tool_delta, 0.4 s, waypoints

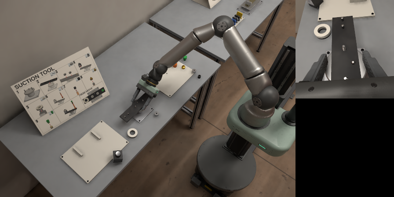R -33 1177 824, -50 63 -59, -76 0 65, 67. Base. Camera 1249, 1 81 59, 100 -1 0

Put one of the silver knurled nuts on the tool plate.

R502500495501500499505 B500500500
